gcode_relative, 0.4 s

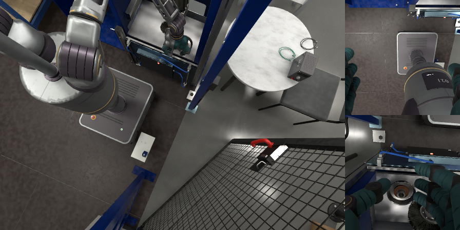R 493 -405 242, 3 -2 -100, -7 100 -2, 52, tips 0 -41 232, 37 38 234, 0 40 235, -37 38 234. L 354 189 706, 0 0 -100, 0 -100 0, 202, tips 0 120 232, 37 -117 235, 0 -117 235, -37 -117 235. Camera -96 -615 1538, 12 4 -99, 39 -92 1

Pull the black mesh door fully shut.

T1 G91 G1 X-45.5 Y-9.6 Z45.4 A-0.1 B0.5 C-20.9 S52.8
